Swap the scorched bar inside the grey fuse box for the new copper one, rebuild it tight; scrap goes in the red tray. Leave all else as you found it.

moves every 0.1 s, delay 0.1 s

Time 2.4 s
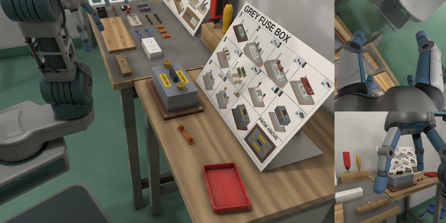C541 R424615474500600500440500580160t500407658i593500658m500593658r407500658e431558403

hold
B505500496
B518500486
B533499473
B544499463
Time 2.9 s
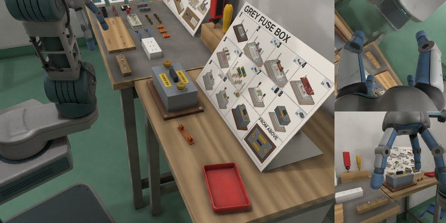C541 R433614476500600500443500582160t500407658i593500658m500593658r407500658e437558406

R502501500 B546498462
B540499468
B528499479
hold
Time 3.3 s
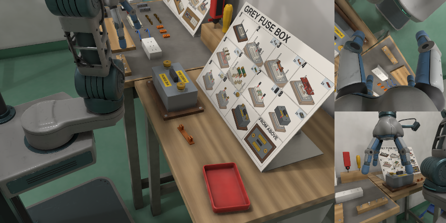C541 R454615480500600500451500587160t500407658i593500658m500593658r407500658e450558409

R498499500
hold
hold
hold
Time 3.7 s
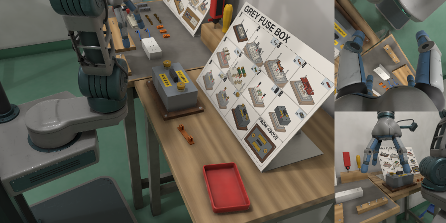C541 R456615481500600500451500587160t500407658i593500658m500593658r407500658e453558410

hold
R504501498500508500500t500507500i493500500m500493500r507500500
R509501497500517500500t500512500i488500500m500488500r512500500
R514502494500526500500t500511500e501500493
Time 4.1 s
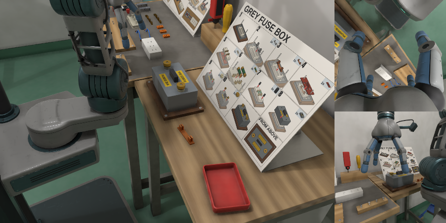C541 R456615481500600500458500591160t500410658i590500658m500590658r410500658e452558410

R518502493500533500500t500511499i489500499m500489499r511500499e502500492
R521503492500538500500t500511500i489500500m500489500r511500500
R521502493500539500500t500511500i489500500m500489500r511500500
R521502493500540500500t500512500i488500500m500488500r512500500
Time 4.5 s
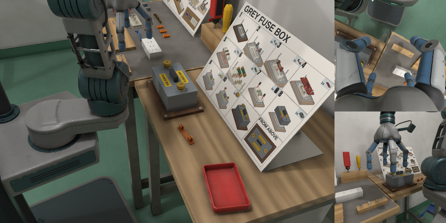C541 R465616477500600500513500599128t500427658i574500658m500574658r426500658e452558407

R521503492500540500500t500511500i489500500m500489500r511500500
R522503492500540500500t500511500i489500500m500489500r511500500
R522503492500540500500t500512500i489500500m500489500r511500500
R522503492500540500500t500512500i489500500m500489500r511500500e499498499
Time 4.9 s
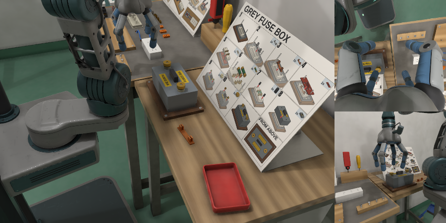C541 R475618474500600500567500575102t500441658i562500658m500562658r438500658e450558407

R522503492500540500500t500512500i488500500m500488500r512500500
R522503492500540500500t500512500i488500500m500488500r512500500
R521504493500540499500t500512500i488500500m500488500r512500500
R521503492500540499500t500512500i488500500m500488500r512500500
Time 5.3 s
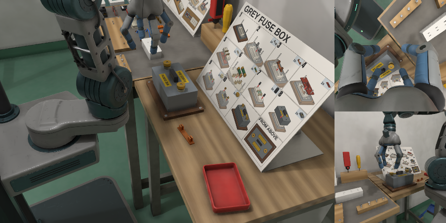C541 R484619471500600499597501525074t500456658i548500658m500548658r452500658e449558408

R521503492500540500500t500513500i487500500m500487500r513500500
R521503493500538500500t500512500i487500500m500487500r513500500
R520503494500536499500t500506500i487500500m500487500r513500500
R517502494500531499500t500504500i494500500m500494500r506500500
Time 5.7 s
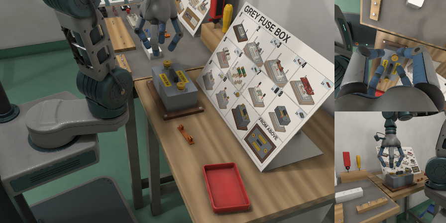C541 R492620468499600500597501475048t500469658i536500658m500536658r464500658e448557410

R513502495500525499500i498500499m500498499r502500499
R509501496500518500500t500507498i492500497m500492497r508500497
R506501498500512500500t500501500i498500500m500498500r502500500
Rt500499500
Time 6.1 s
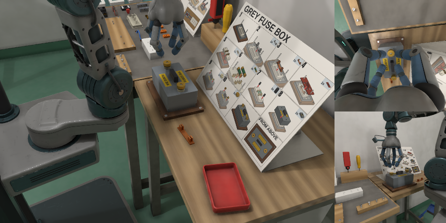C541 R498621466499600500582500443034t500474657i527500656m500527656r473500656e449557413

R501500500
hold
hold
R500504500500518500500e500500499
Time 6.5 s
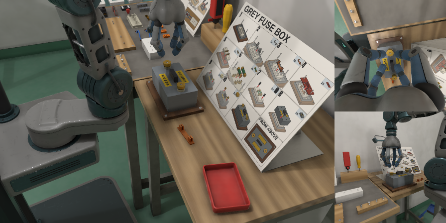C541 R498621466500600500582500442039t500471658i529500658m500529658r471500658e449557413

R500507500500538500500
R500509500500550500500
R500510501500554500500
R500511501500556500500
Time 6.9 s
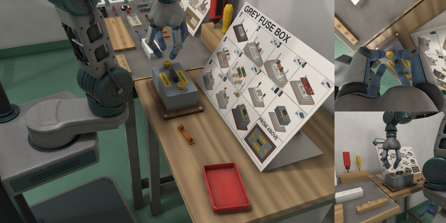C541 R498625466499600500530500404039t500471658i529500658m500529658r471500658e447557415

R500511501500555499500
R500513501500551499500e494501506
R500515500500543500500
R500515499500527500500
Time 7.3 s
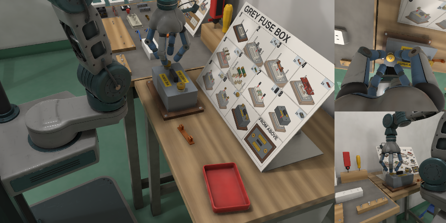C541 R498629466500600500464500407039t500471658i529500658m500529658r471500658e444558418

R499512500500511500500
R499507500
hold
hold
